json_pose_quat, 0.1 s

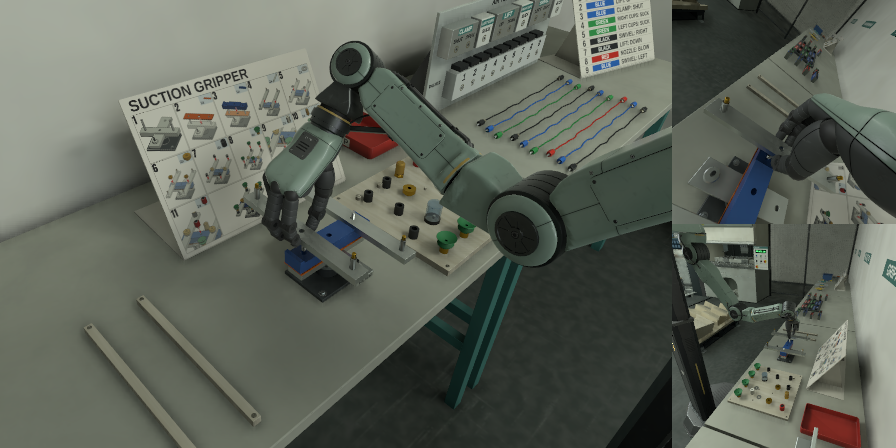R 392 -487 125, 1 -1 -100, 91 40 1, 25, tips 20 34 148, 31 78 150, 8 78 149, -13 51 67. Base. Camera 611 142 669, -32 -71 -62, -93 36 6
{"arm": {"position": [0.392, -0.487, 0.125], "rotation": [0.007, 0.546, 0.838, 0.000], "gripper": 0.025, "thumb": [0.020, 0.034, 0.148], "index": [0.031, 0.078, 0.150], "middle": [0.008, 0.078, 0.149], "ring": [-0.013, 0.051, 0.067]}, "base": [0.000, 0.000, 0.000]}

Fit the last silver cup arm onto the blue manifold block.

{"arm": {"position": [0.387, -0.487, 0.122], "rotation": [0.004, 0.544, 0.839, 0.001], "gripper": 0.010, "thumb": [0.021, 0.051, 0.144], "index": [0.029, 0.069, 0.147], "middle": [0.007, 0.069, 0.146]}, "base": [0.000, 0.000, -0.001]}
